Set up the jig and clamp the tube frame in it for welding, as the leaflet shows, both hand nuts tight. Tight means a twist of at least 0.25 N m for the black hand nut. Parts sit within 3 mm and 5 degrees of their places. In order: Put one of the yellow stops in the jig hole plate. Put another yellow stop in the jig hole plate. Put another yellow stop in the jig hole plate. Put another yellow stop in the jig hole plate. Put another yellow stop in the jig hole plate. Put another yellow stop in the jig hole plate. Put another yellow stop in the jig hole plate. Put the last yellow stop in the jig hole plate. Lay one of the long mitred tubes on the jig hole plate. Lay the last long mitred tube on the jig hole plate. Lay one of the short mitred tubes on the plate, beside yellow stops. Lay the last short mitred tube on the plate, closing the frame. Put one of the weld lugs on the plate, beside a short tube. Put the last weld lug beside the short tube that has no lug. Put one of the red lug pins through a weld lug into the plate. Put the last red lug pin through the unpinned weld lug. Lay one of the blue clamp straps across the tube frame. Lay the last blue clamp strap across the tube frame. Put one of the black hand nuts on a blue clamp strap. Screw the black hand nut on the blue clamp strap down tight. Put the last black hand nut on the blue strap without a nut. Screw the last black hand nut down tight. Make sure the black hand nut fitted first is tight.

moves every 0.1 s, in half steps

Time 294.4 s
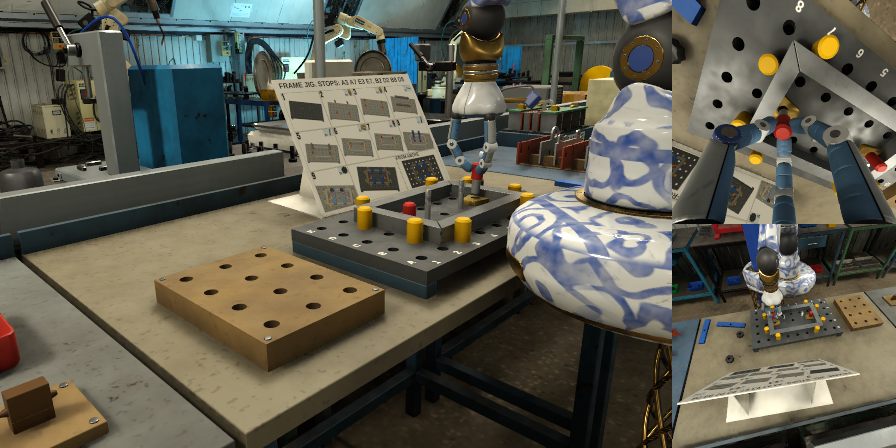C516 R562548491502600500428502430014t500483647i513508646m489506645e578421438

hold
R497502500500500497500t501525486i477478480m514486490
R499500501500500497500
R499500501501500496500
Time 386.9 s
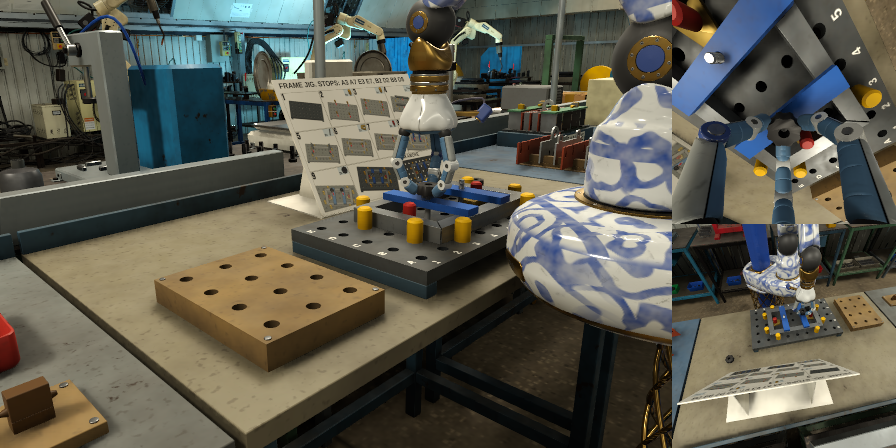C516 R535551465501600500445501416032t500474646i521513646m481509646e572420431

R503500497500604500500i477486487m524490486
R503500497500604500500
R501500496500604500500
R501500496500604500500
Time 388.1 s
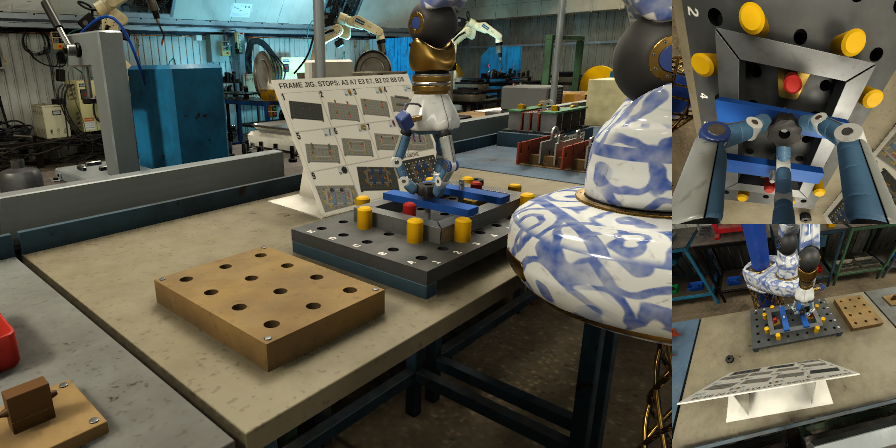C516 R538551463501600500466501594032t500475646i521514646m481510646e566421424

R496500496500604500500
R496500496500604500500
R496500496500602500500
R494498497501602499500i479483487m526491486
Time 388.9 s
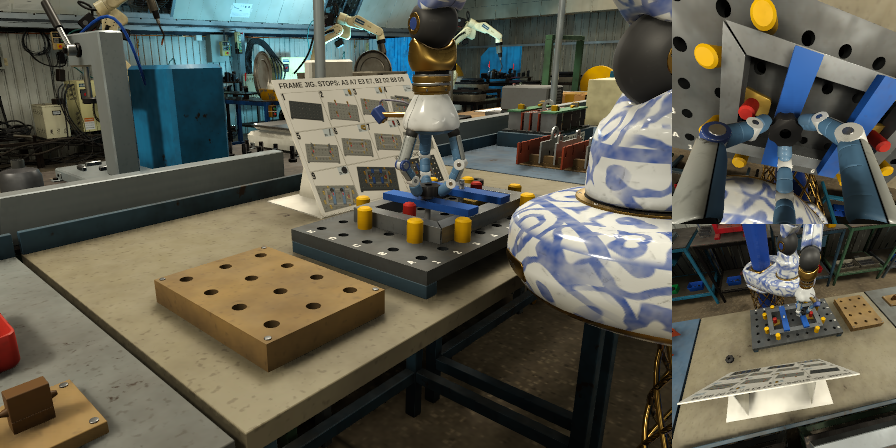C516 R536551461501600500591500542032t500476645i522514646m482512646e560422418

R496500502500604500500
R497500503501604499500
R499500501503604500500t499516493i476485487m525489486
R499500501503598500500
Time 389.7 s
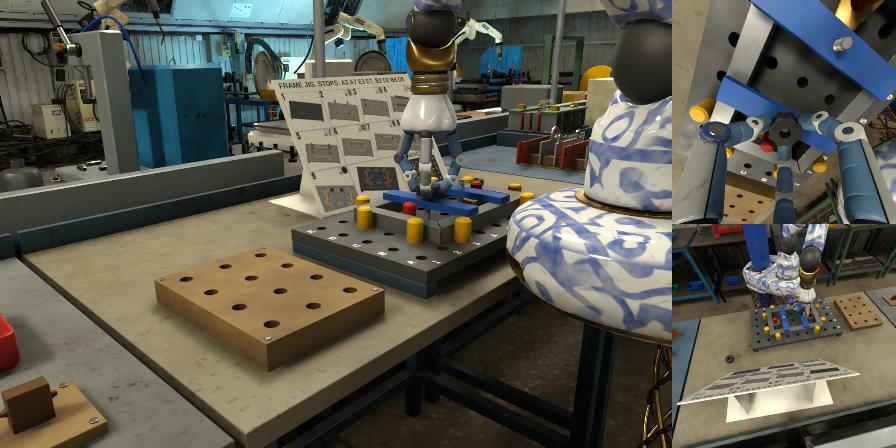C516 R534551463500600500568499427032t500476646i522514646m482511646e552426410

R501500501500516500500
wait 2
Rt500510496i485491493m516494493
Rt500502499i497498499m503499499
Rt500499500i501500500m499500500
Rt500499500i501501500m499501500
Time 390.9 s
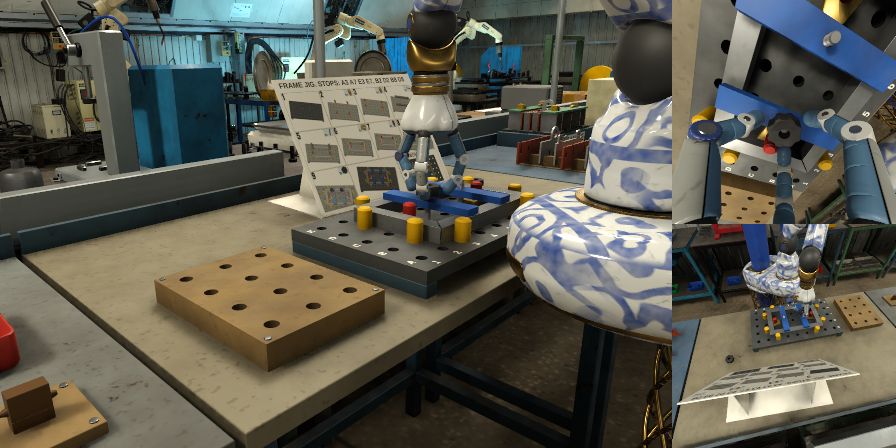C516 R534552463500600500563499422053t500465646i529517647m471517646e551426410

Rm496502500
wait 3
R501500501
R503500503
hold
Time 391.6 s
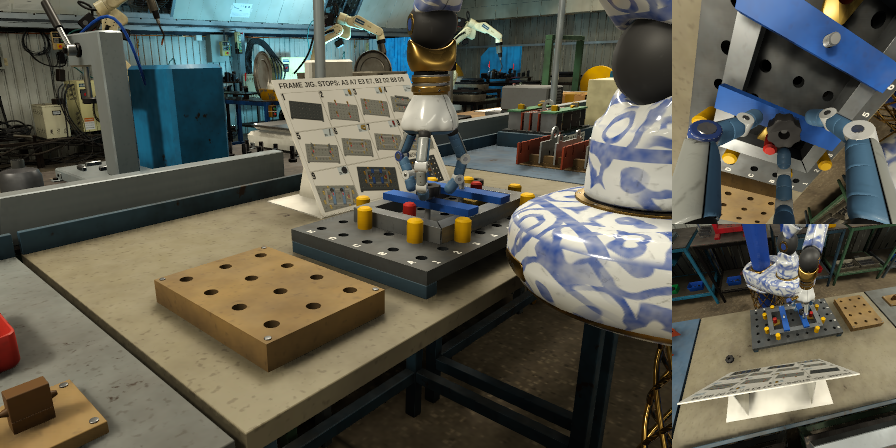C516 R535552463500600500563499422056t500464647i531518647m469518647e551426410

R501498501501494499500
R500498500500478500500
R500498500500460500500
R501500501500440500500
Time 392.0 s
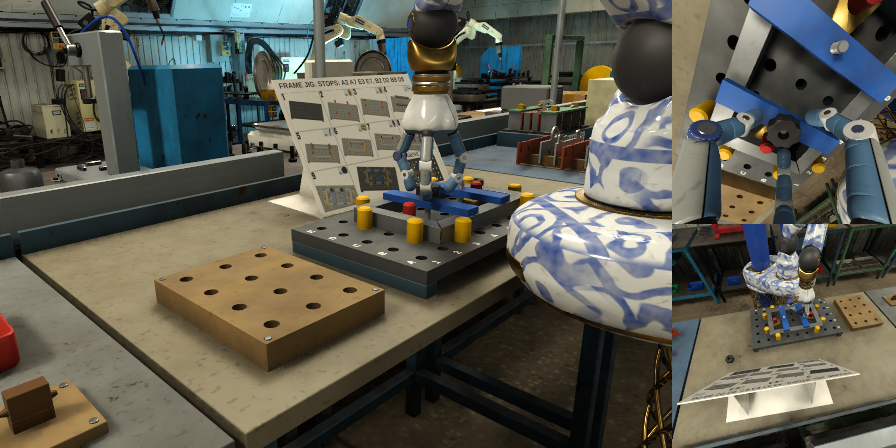C516 R535551463501600500573500432056t500464647i531518647m469518647e553426411

R500500500500420500500
R500500500499406501500
R500500500500398500500
R500498500500394500500
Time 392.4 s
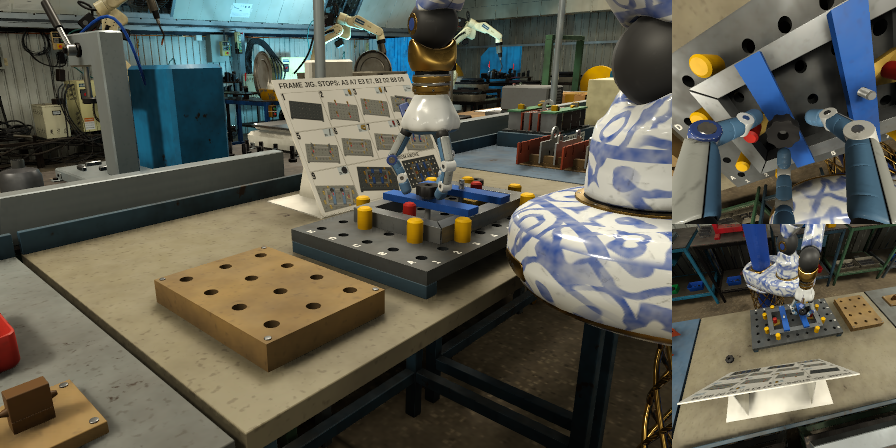C516 R536551462501600500599499490056t500464647i531518647m469518647e557423415

R500498500500392500500
R500498500497394500500
R500500500497394500500
R499500501500394500500
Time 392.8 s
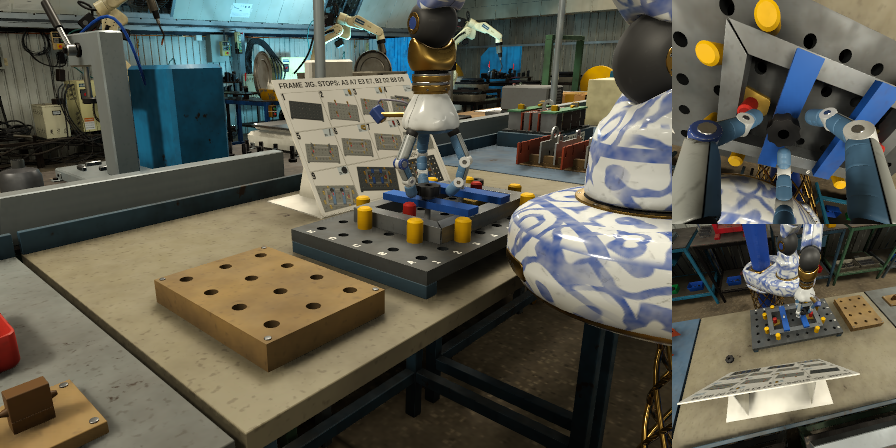C516 R537551462501600500578500562056t500464647i531518647m469518647e562422419

R500500500500394500500
R500500500499394501500
R500500500497394500500
R500500500499394499500
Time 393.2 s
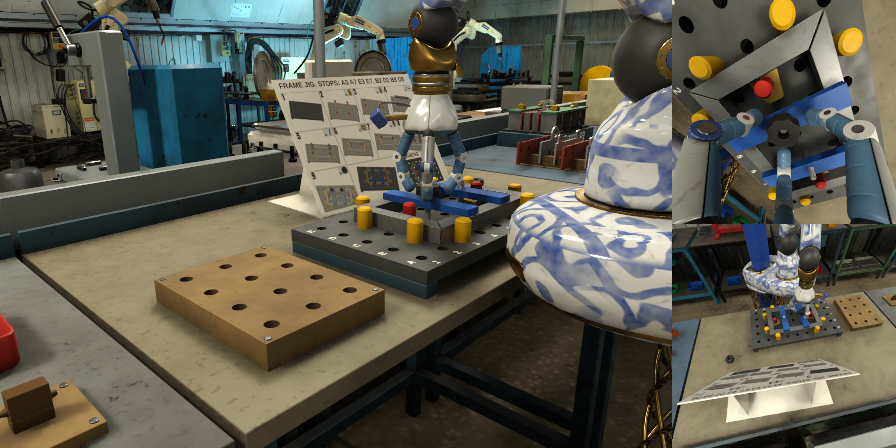C516 R538551463501600500513500599056t500464647i531518647m469518647e565421423

R500498500500392500500
R501498499499394501500
R500500500497394500500
R499500499499392499500
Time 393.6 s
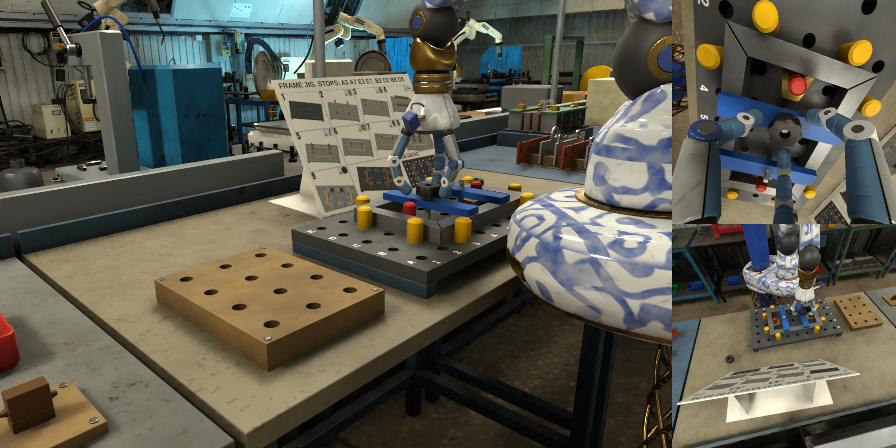C516 R538551464501600500440501580056t500464647i531518647m469518647e567421425

R499500499500392500500
R500500500500394500500
R501500501500394500500
R500500500499394499500
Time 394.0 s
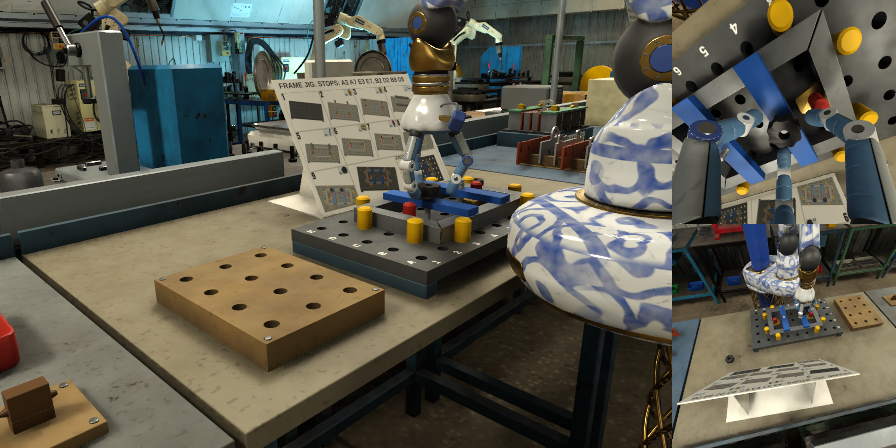C516 R538551465501600500401501516056t500464647i531518647m469518647e570420427

R500500500497392500500
R500500500499394501500
R500500500500394500500
R499500499500394500500
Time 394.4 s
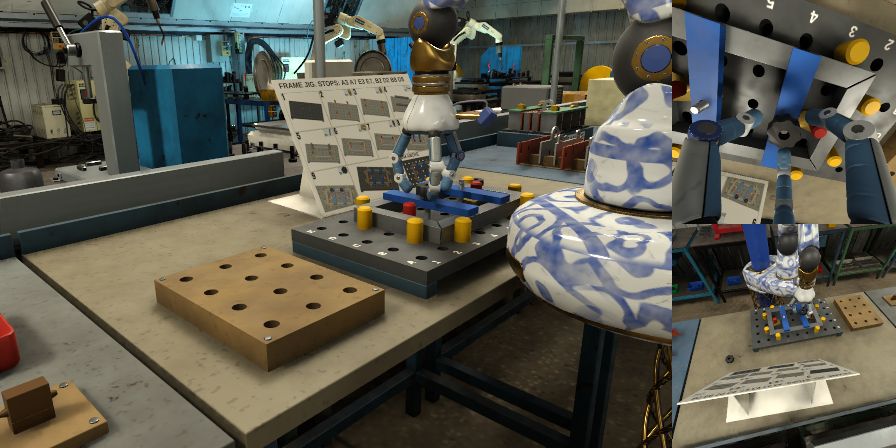C516 R536551465501600500418501442056t500464647i531518647m469518647e572420430

R500500500500394500500
R501500501500394500500
R501500501499394499500
R500500500499394499500
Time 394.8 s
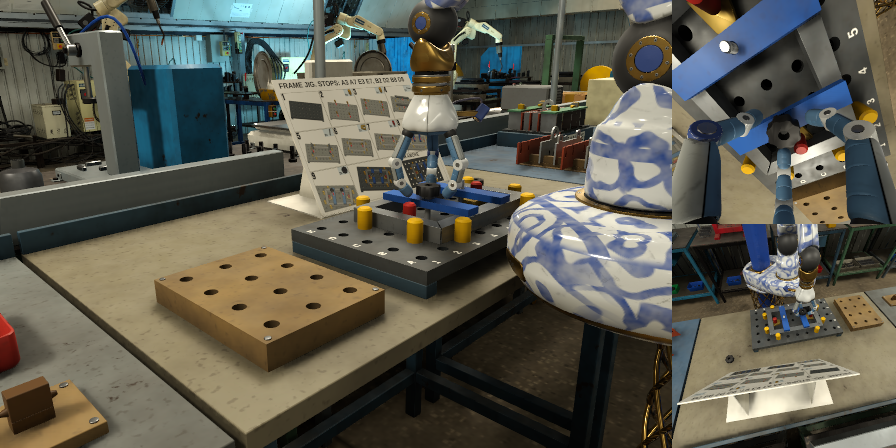C516 R535551465501600500482501402056t500464647i531518647m469518647e574420432

R500500500499398501500
R501498499499406501500
R500498500500420500500
R500500500500438500500
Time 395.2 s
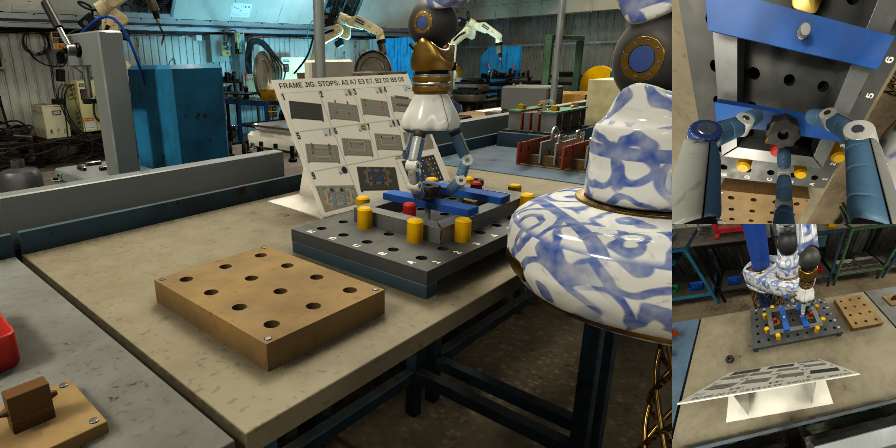C516 R535551464501600500547500412056t500464647i531518647m469518647e576421434

R499502499500460500500
R500500500500480500500
hold
hold
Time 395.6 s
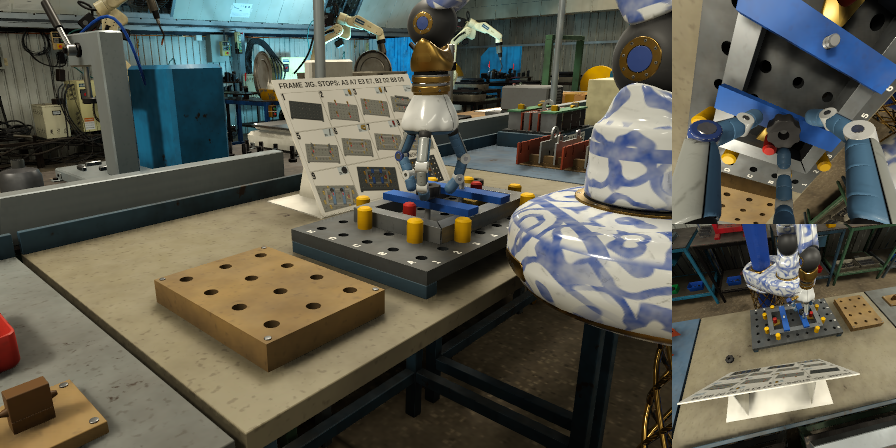C516 R535552463501600500563500423056t500464647i531518647m469518647e576421435

hold
Rt500505500i496498500m504498500
Rt500506500
Rt500506500i496498500m504498500
Rt500506500i496497500m504497500
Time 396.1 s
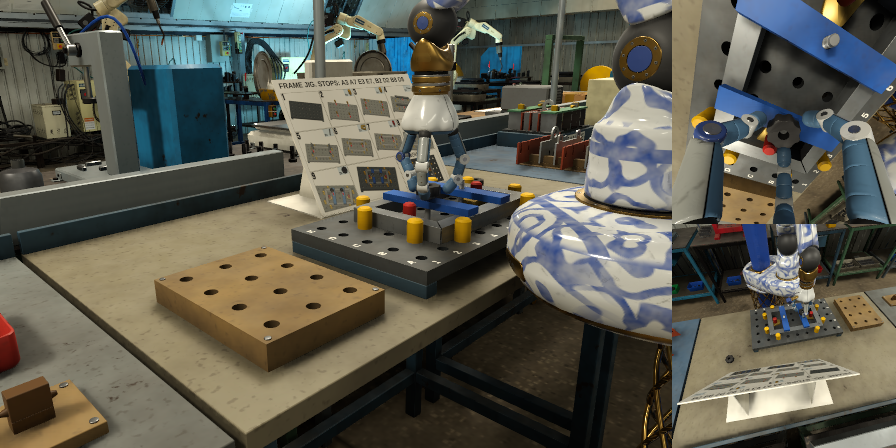C516 R535551463501600500563500422047t500470647i528516647m472516647e576421435

Rt500506500i496497500m504497500
Rt500506500i496498500m504498500
Rt500500499i495498500m504498500
Ri495498500m504498500
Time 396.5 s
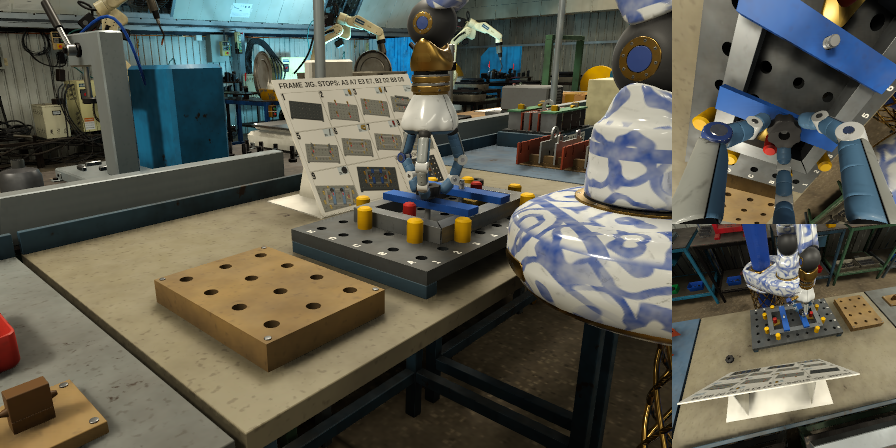C516 R535551463501600500563500422037t500474647i523513647m477513647e576421435

Ri496497500m504498500
Rt500503499i497498499m502499499
Rt500512497i488494495m511494495
Rt500519493i480489489m520489489
Rt500520491i476487486m524487487
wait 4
R501496499
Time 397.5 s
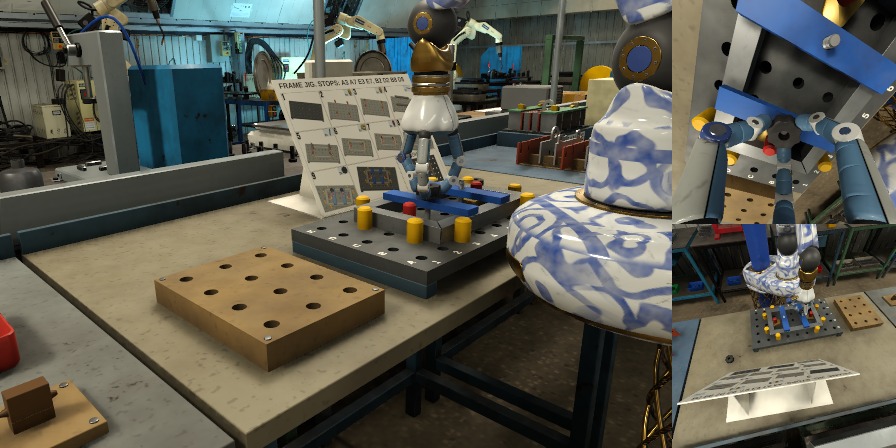C516 R535552463501600500563500422032t500475646i520512646m479512646e576421435

R501496499500506500500
R501498499500518500500
R501498499500532500500
R500496500500550500500
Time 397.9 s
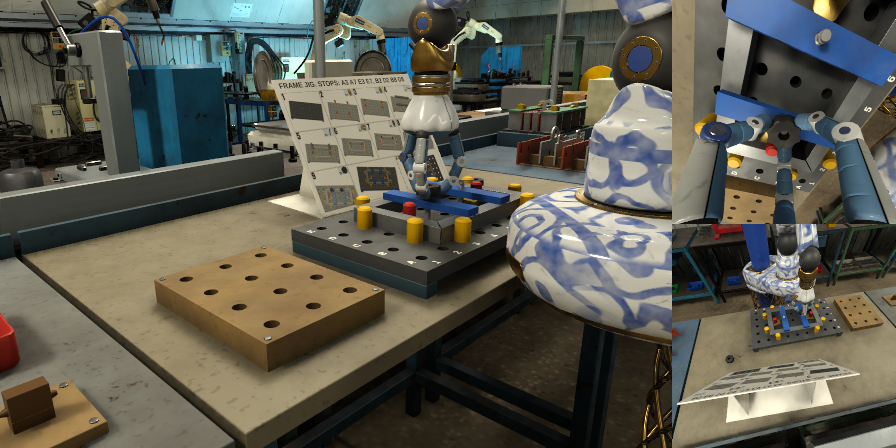C516 R535552463501600500553500415032t500475646i521511646m480513646e576421434

R500496500500570500500m522486487
R500496500500586500500
R501496499500598500500
R500496497501602499500
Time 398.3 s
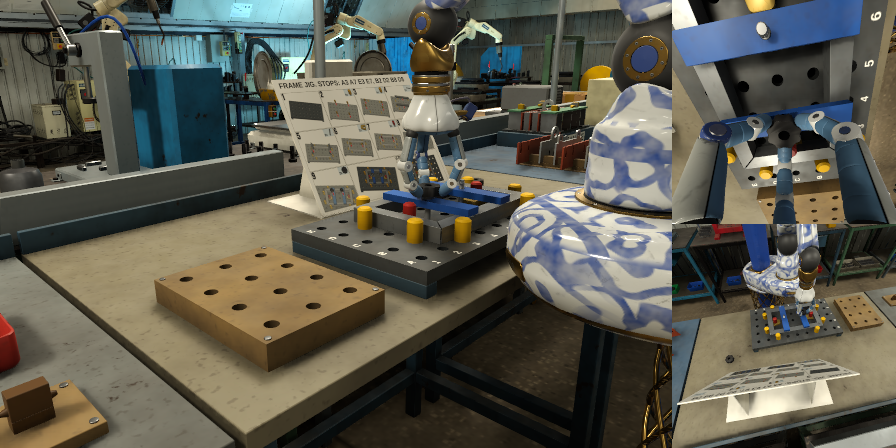C516 R535552464500600500497500400032t500475646i521511646m480513646e574420433

R501496499501602499500t500518492i475489486m521485487
R500496500500602500500
R500498500501604501500
R500498500501604499500
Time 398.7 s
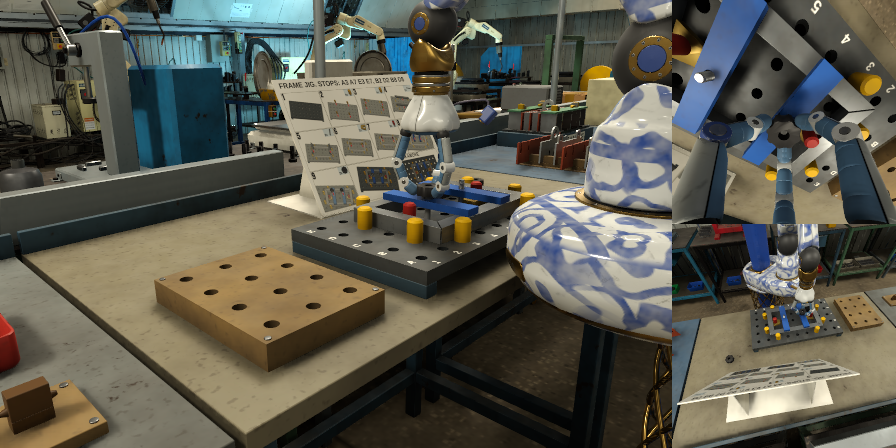C516 R536552465501600500431500428032t500476646i521511646m479512646e572420430

R500496500501602499500
R500498500500602500500
R500498500501604501500
R500498500500604500500
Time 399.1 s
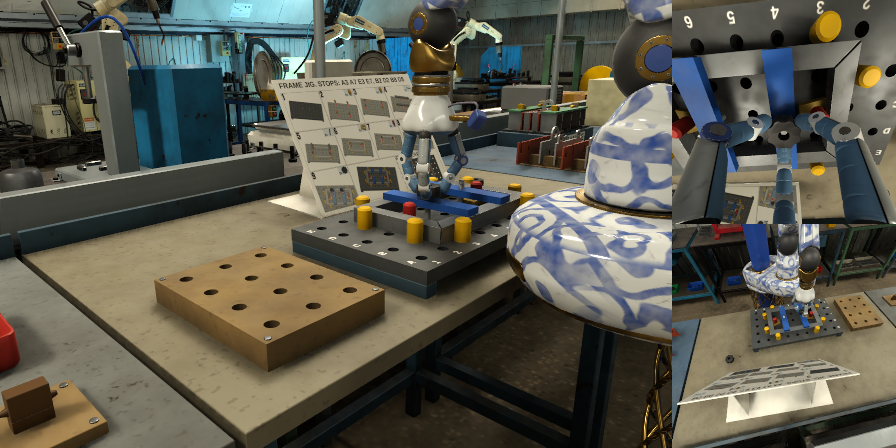C516 R537552465501600500400501493032t500475646i520511646m479512646e570420428

R500498500500602500500
R499498501501602499500
R500496500501604499500i475490487m522484487
R500496500501602501500
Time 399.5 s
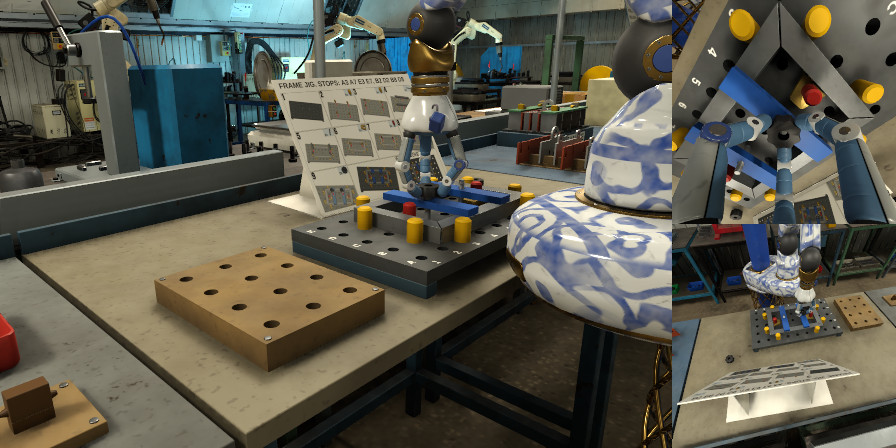C516 R538552464501600500422501562032t500475646i520511646m479512646e568421426

R501498501501602501500
R501498501500602500500
R500498500501604499500
R501498499501604499500
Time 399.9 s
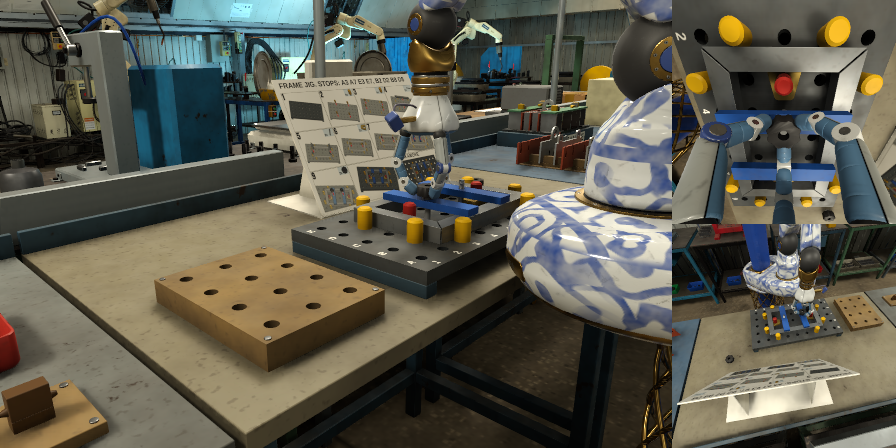C516 R538552463501600500484500599032t500475646i520511646m479512646e565421424

R501498499500602500500
R503498500500602500500
R503498500501602499500
R501498499501602499500
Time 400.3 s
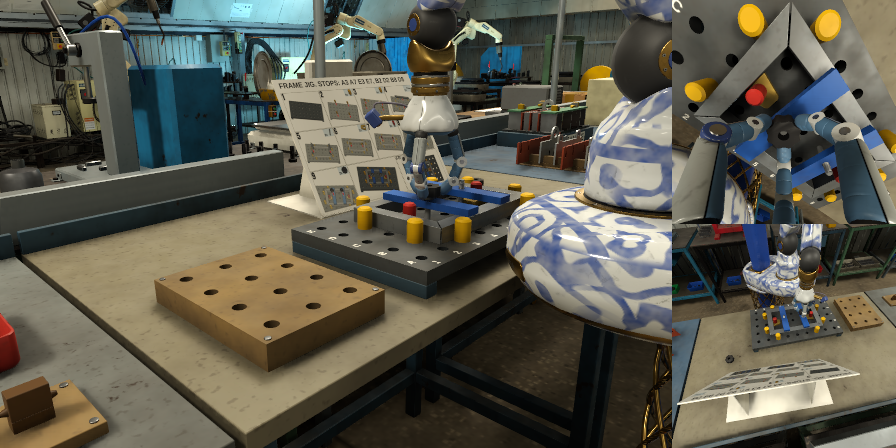C516 R537552462501600500555500584032t500475646i520511646m479512646e562422421

R501498499501604501500
R501498499501604501500
R501498499501602499500
R500498497501602499500
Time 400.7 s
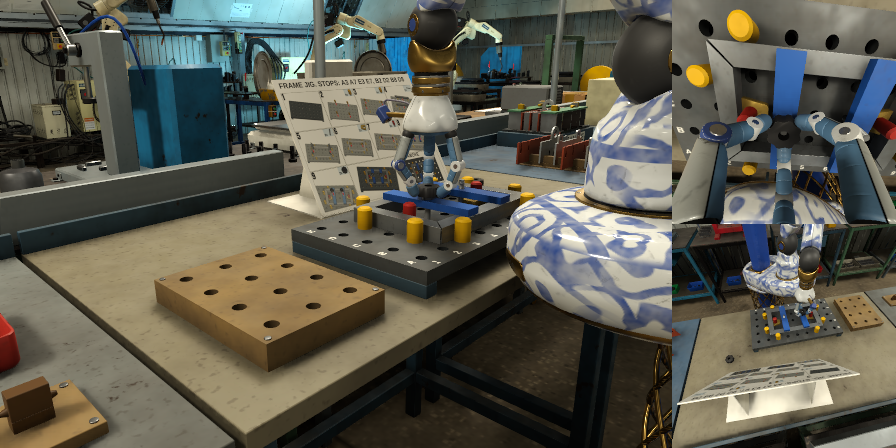C516 R536552462500600500597500524032t500476646i520511646m479512646e559423417

R500498497500602500500
R500498497500602500500
R500498497500598500500
R500498497501584499500
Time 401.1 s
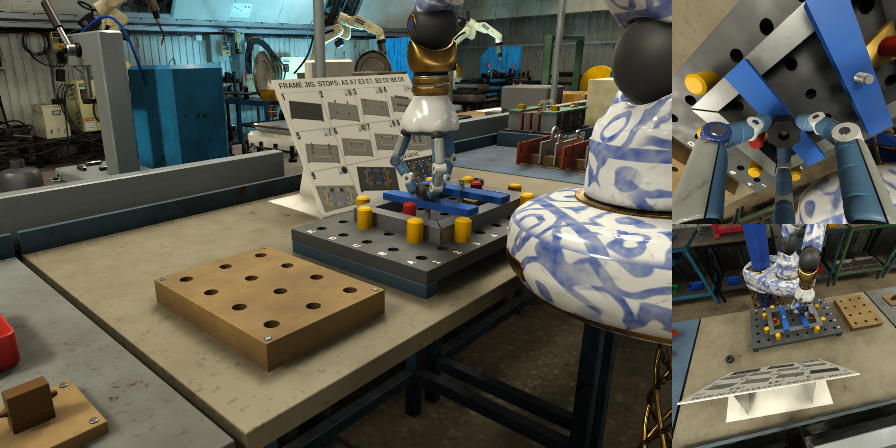C516 R535552463500600500589500454032t500476646i520511646m479512646e554425413

R499498499500568500500e487508485
R499498499500552500500i475491486e491504489
R499498499500534500500
hold
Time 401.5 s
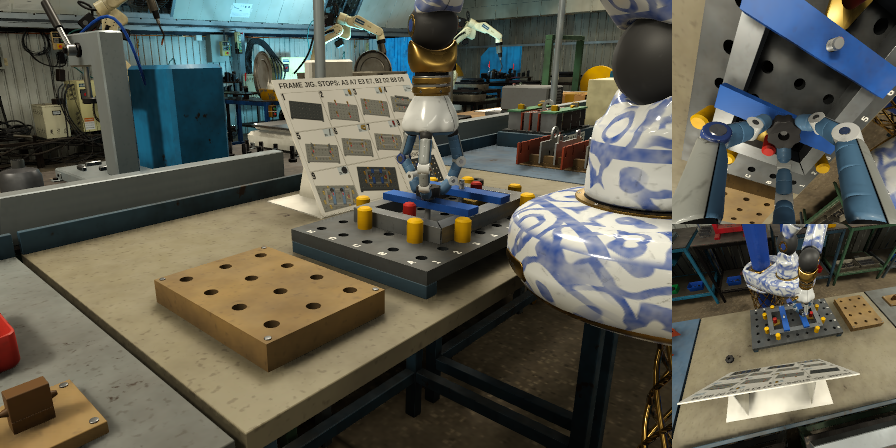C516 R535552463500600500564500423032t500476646i520511646m479512646e552426411

R499498499500504500500
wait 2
Rt500511496i484494493m514490493
Rt500502499i497499499m503498499
R498496496t500499500i501500500m499500500
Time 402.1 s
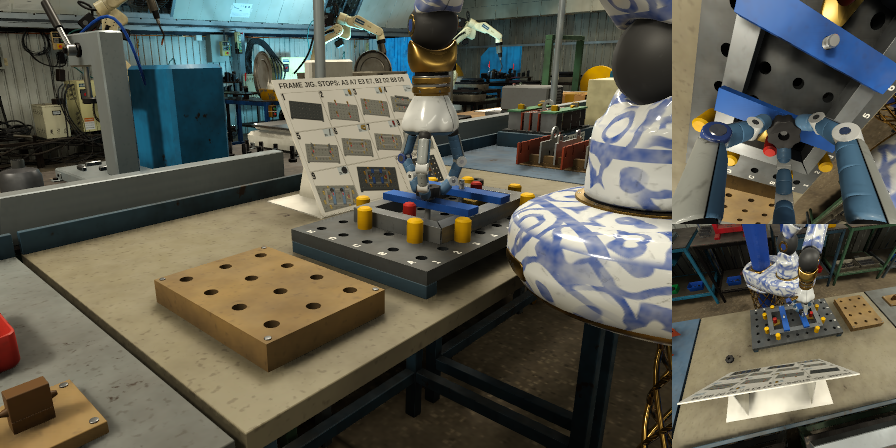C516 R535552463500600500562500422033t500475646i521512646m478513646e552426410

Rt500499500i501501500m499500500
Rt500499500i501501500m498501500
Rt500498500m498501500
R500500500t500493499i506505499m494504500
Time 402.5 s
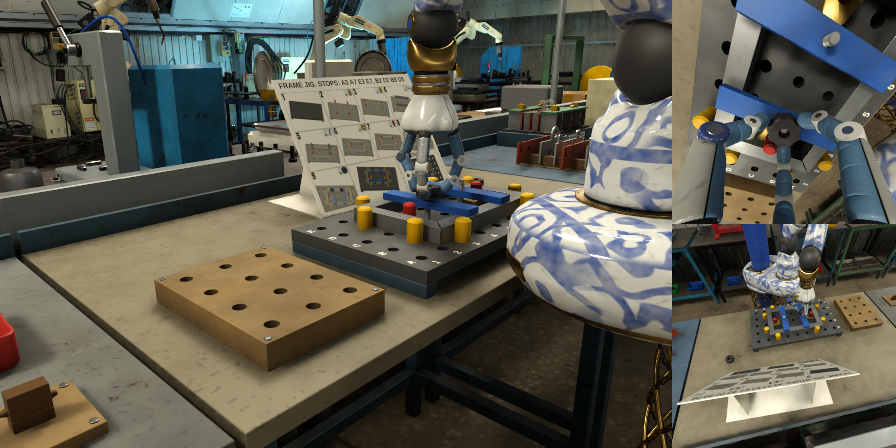C516 R535551463500600500562500422039t500472647i524513647m477513647e552426410

Rt500490500i509507499m492505500
Rt500493500i508505500
Ri504502500
hold
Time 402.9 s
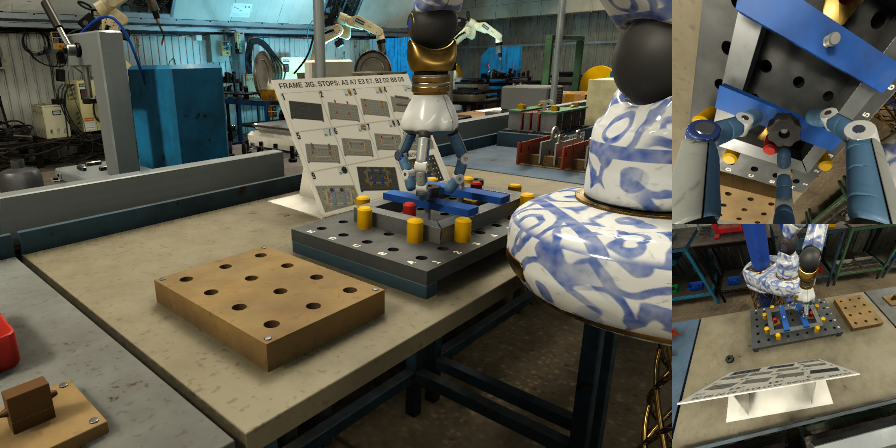C516 R535552463500600500563500422057t500463646i531518646m469518647e552426410

R500498500
hold
R500498500
R500498500
hold
R500498500500494500500
R499498499499478499500
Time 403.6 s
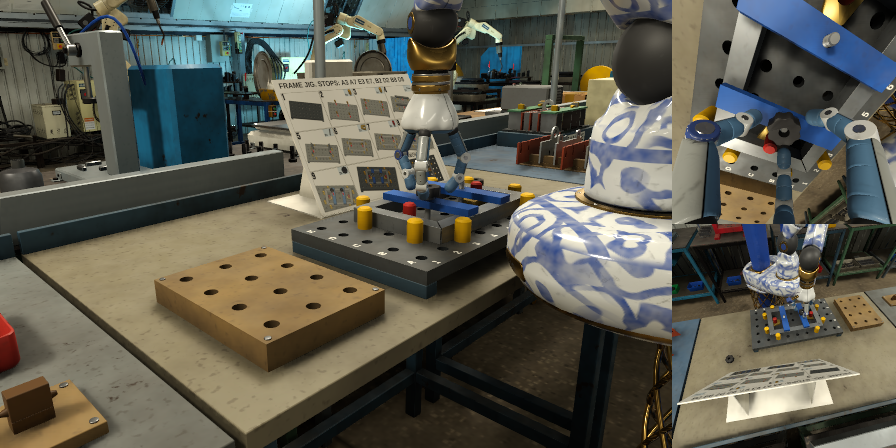C516 R535551463500600500564500423057t500463646i531518646m469518647e552426410

R500498500499460499500
R500500500500438500500
R500500500499422501500
R500500500499408501500
